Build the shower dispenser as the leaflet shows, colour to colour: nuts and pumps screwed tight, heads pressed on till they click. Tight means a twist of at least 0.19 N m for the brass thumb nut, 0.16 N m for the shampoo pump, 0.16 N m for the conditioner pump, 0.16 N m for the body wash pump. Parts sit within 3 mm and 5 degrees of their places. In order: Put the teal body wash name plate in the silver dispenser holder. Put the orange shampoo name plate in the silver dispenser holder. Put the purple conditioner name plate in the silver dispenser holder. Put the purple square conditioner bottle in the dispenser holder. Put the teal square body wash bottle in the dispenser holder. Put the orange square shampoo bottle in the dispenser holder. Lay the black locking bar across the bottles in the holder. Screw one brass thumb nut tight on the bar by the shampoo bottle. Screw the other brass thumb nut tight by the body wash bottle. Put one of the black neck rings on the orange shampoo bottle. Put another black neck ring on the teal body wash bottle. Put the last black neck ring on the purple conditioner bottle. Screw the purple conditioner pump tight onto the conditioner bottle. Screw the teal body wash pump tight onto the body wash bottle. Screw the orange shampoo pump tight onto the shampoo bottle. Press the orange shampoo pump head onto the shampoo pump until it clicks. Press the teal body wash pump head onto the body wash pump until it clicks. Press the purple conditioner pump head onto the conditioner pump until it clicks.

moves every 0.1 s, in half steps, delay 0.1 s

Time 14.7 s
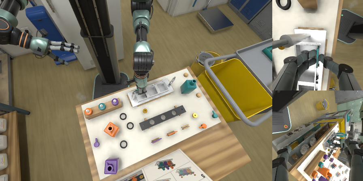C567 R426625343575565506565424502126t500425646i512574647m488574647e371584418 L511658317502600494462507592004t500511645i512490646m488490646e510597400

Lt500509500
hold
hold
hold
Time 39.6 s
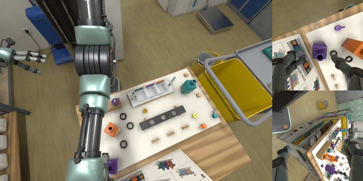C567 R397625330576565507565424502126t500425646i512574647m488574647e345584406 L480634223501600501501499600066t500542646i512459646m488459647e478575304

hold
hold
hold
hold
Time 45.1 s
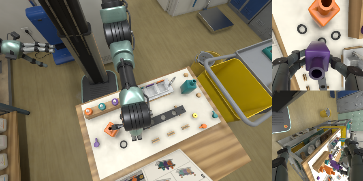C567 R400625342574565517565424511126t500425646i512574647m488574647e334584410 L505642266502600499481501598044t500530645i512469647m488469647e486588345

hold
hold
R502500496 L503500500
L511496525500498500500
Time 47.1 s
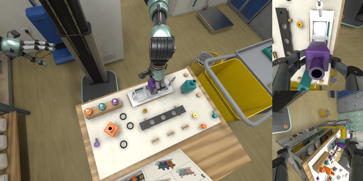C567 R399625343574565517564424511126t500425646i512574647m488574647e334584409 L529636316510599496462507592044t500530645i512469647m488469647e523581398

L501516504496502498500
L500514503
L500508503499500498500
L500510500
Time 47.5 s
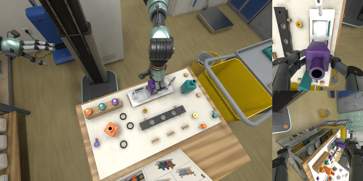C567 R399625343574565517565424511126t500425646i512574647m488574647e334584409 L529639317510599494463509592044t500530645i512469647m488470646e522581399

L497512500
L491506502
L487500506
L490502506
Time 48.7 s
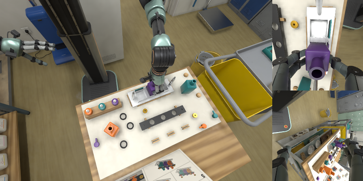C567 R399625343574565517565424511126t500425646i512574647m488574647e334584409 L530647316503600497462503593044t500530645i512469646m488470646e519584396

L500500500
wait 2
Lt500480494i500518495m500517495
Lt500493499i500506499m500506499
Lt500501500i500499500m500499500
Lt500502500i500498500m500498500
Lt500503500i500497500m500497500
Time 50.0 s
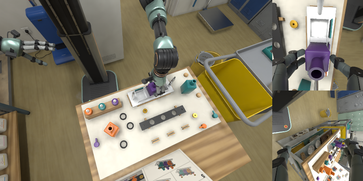C567 R399625343574565517564424511126t500425646i512574647m488574647e334584409 L531648316501600498462502593064t500541645i512460647m488460647e519584396

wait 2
L498494501
L501476502
L508456503500502500500
L532444506500508500500
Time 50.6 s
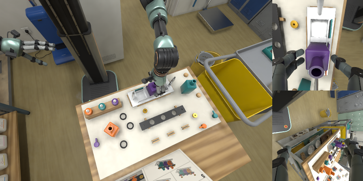C567 R399625343574565517564424511126t500425646i512574647m488574647e334584409 L531645316501600498462502593065t500542645i512459647m488460647e523581396

L558446508501512502500
L579458511501516502500
L590476511501520502500
L593484512502520499500
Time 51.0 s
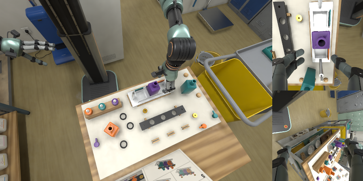C567 R399625343574565517564424511126t500425646i512574647m488574647e334584409 L545635318500600498472502596065t500542645i512459647m488460647e535567397

L596484512502520499500
L593486512500520500500
L594486513500520500500
L591490513502520499500
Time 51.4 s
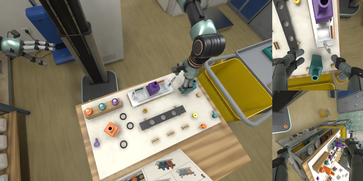C567 R399625343574565517564424511126t500425646i512574647m488574647e334584409 L566633320500600499487501599065t500542645i512459647m488460647e540561394

L584496511502518499500
L558508508502514499500
L532514506500508497500
L511510504
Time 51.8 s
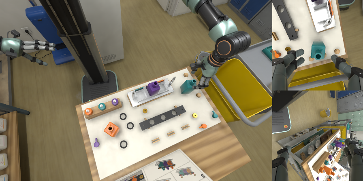C567 R400625343574565517565424511126t500425646i512574647m488574647e334584409 L581633321499600500498500600065t500542645i512459647m488460647e540562388

hold
L496498501500500500500
hold
hold
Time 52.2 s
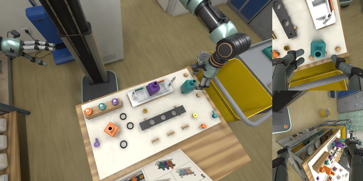C567 R399625343574565517565424511126t500425646i512574647m488574647e334584409 L582634322500600500499500600065t500542645i512459647m488460647e540562387

hold
hold
hold
L496494501
hold
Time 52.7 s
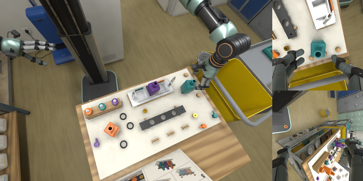C567 R399625343574565517565424511126t500425646i512574647m488574647e334584409 L582634321500600500499500600065t500542645i512459647m488460647e540562387

hold
hold
L497518503
L497540503500498500500
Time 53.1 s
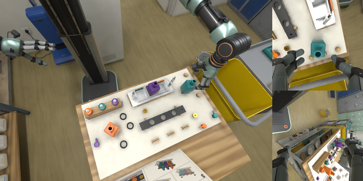C567 R399625343574565517565424511126t500425646i512574647m488574647e334584409 L582634322500600500499500600065t500542645i512459647m488460647e539563387

L496556501
L497558500
L497552500
L498540501
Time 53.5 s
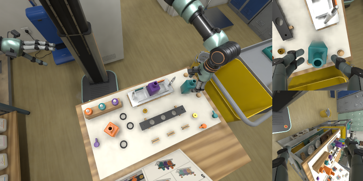C567 R399625343574565517565424511126t500425646i512574647m488574647e334584409 L582647322499600500498500600065t500542645i512459647m488460647e535570382

L498520501
hold
hold
hold
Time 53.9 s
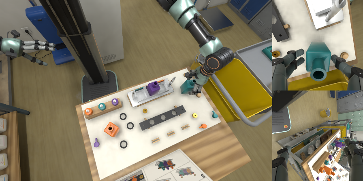C567 R399625343574565517565424511126t500425646i512574647m488574647e334584409 L582651322500600500498500600065t500542645i512459647m488460647e533571381

hold
Lt500495500i500505500m500505500
hold
Lt500495500i500505500m500505500
Lt500495500i500505500m500505500
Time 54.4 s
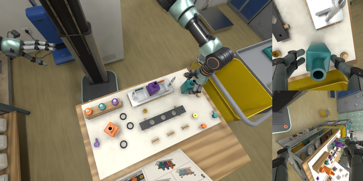C567 R399625343574565517565424511126t500425646i512574647m488574647e334584409 L582651322500600500498500600059t500539645i512462647m488462647e533571381

Lt500495500i500505500m500505500
Lt500495500i500505500m500505500
Lt500495500i500505500m500505500
Lt500495500i500505500m500505500
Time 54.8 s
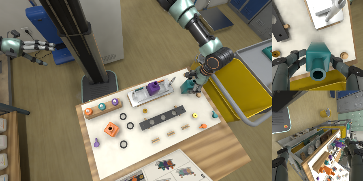C567 R399625343574565517565424511126t500425646i512574647m488574647e334584409 L582651322500600500498500600048t500533645i512468647m488468647e533571381

L492488497499498498500t500496499i500503499m500503499
L484472490t500485496i500511497m500511497
L466462477499496498500t500475492i500518495m500518495
L445466455500492497500t500472490i500521494m500521494
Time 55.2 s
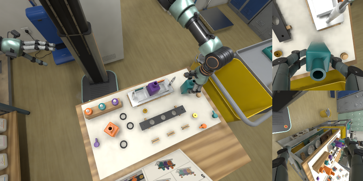C567 R399625343574565517565424511126t500425646i512574647m488574647e334584409 L580648320501600500497500600045t500532645i512469646m488469646e534570383

L428476443500490497500i500521494m500522494
L422482436499488498500i500522494
L420486437497488497500
L420488437497488497500
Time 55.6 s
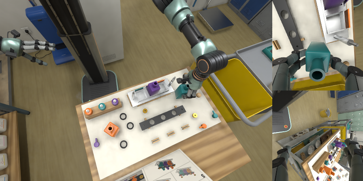C567 R399625343574565517565424511126t500425646i512574647m488574647e334584409 L565643308503600499489501599044t500530645i512470646m488470646e528577379

L420488437499488498500
L419486435497490497500
L419486444497490497500
L412488452497488497500
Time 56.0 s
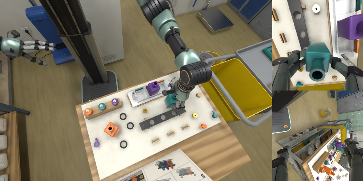C567 R399625343574565517565424511126t500425646i512574647m488574647e335584409 L551641296505600498482503598044t500530645i512470646m488470646e520582372

L408488472497486497500
L404488497497486497500
L410488528497488497500
L423492557497488497500
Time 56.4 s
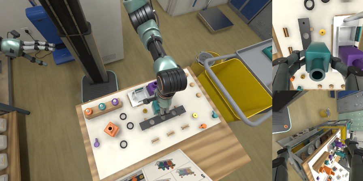C567 R399625342574565517564424511126t500425646i512574647m488574647e334584409 L528639290508600497471505596044t500530645i512470646m488470646e506591371

L437494574499490498500
L444496581499492498500
L455498569499492498500
L469502546
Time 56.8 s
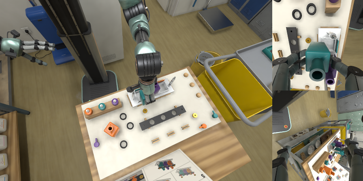C567 R399625343574565517564424511126t500425646i512574647m488574647e334584409 L515638306510599495465508593044t500530645i512470646m488470646e502595387

L481504524
hold
L498500501
hold
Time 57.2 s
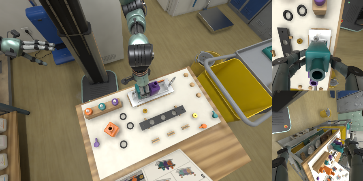C567 R399625343574565517564424511126t500425646i512574647m488574647e334584409 L512639310510599495463508593044t500530645i512470646m488470646e501595391

hold
L500498503500498500500
hold
L501502502500498500500
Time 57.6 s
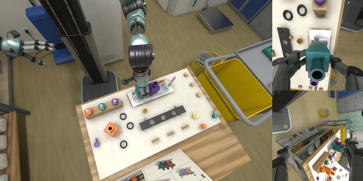C567 R399625343574565517564424511126t500425646i512574647m488574647e334584409 L512639310510599496463508592044t500530645i512470646m488470646e501595391

L506506500500498500500
L504510499499498498500
L500510500
L491508505
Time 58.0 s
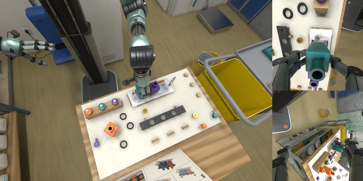C567 R399625343574565517564424511126t500425646i512574647m488574647e334584409 L513641310511599495461508592044t500530645i512470646m488470646e501595391

L485502508
L488502505
L497504503
L501510502503500503500
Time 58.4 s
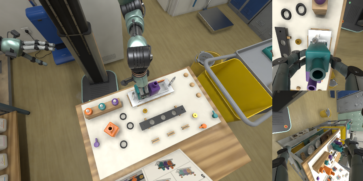C567 R399625343574565517564424511126t500425646i512574647m488574647e334584409 L512642310511599495461509592044t500530645i512470646m488470646e499596392

L504516502502500506500
L507518499502500509500
L510518499505500512500
L509516498506500513500
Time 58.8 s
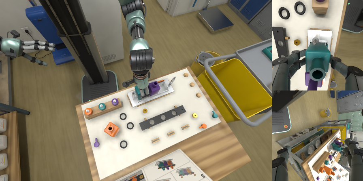C567 R399625343574565517564424511126t500425646i512574647m488574647e334584409 L513646310506600497461506592044t500530645i512470646m488469646e501595390

L509512498505500512500
hold
L501500502
hold
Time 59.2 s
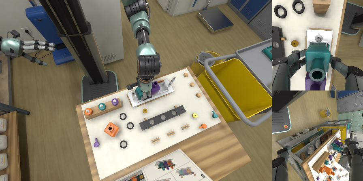C567 R399625343574565517565424511126t500425646i512574647m488574647e334584409 L514648309500600500461500592044t500530645i512470646m488470646e504594388

hold
L498498501
hold
L498500501
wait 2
L498502501t500486497i500511498m500511498
Lt500501500i500501500m500501500
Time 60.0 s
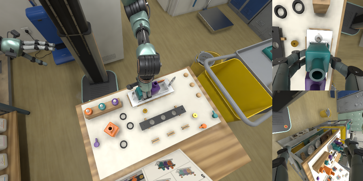C567 R399625343574565517564424511126t500425646i512574647m488574647e334584409 L514648309500600500461501592045t500531645i512469646m488469646e504594388

Lt500502500i500499500m500499500
Lt500503500i500497500m500497500
Lt500503500i500496500m500496500
Lt500508500i500492500m500492500
Lt500508500i500492500m500492500
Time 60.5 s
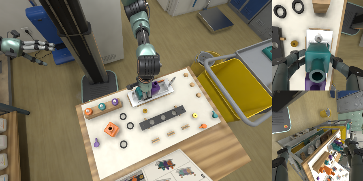C567 R399625343574565517564424511126t500425646i512574647m488574647e334584409 L514649310500600500461500592051t500534645i512466646m488466646e504594388

Li500494500m500494500
hold
hold
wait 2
L500482500
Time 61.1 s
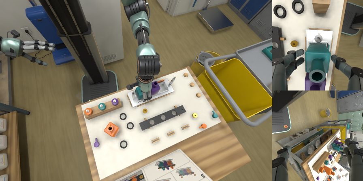C567 R399625343574565517564424511126t500425646i512574647m488574647e334584409 L514649310500600500461500592065t500542645i512459646m488459646e503594388

L499458498
L488438486500494500500
L471430464500484500500
L454444439500476500500
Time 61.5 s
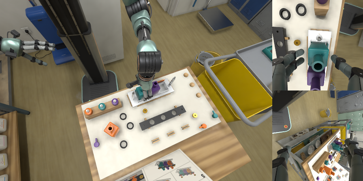C567 R399625343574565517564424511126t500425646i512574647m488574647e334584409 L514641308500600499459501591065t500542645i512459646m488459646e505593387

L441470421502472499500
L435492414503468500500
L431498409500466500500
L433498412500468500500
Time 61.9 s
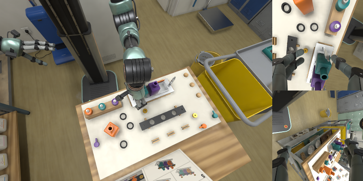C567 R399625343574565517564424511126t500425646i512574647m488574647e335584409 L500634290500600501439499579065t500542645i512459646m488459646e485596363

L435498414500468500500
L436500415499466498500
L437500417499466498500
L446500430499472498500
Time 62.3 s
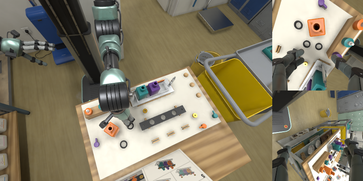C567 R399625343574565517565424511126t500425646i512574647m488574647e335584409 L488634274500600501423499564065t500542645i512459646m488459646e474592350

L462498448499480498500
L476498470498488501500
L491498489
hold
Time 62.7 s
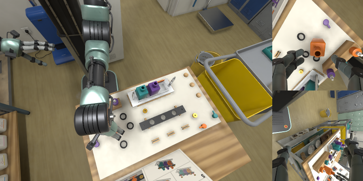C567 R399625342574565517564424511126t500425646i512574647m488574647e334584410 L478634261500600501414499551065t500542645i512459646m488459646e468586339

hold
hold
hold
hold
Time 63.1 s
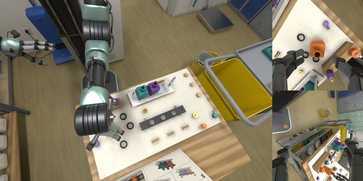C567 R399625343574565517564424511126t500425646i512574647m488574647e334584410 L478634261500600501414499551065t500542645i512459646m488459646e468586339

hold
L503498503
hold
hold
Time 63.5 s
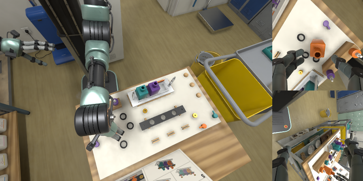C567 R399625343574565517564424511126t500425646i512574647m488574647e334584409 L479634261500600501414499551065t500542645i512459646m488459646e469586339

hold
L500518503499500498500
L500540503
L500556503
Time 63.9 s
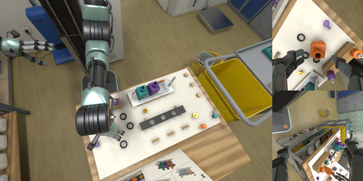C567 R399625343574565517564424511126t500425646i512574647m488574647e334584409 L478639262500600500414500551065t500542645i512459646m488459646e468587340

L500556500
L500552503
L500538503
L500520503
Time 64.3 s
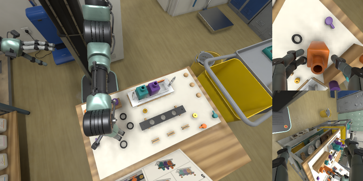C567 R399625343574565517564424511126t500425646i512574647m488574647e334584409 L479650262500600500414500551065t500542645i512459646m488459646e469587340

hold
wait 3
Lt500495500i500505500m500505500
hold
Li500505500m500505500
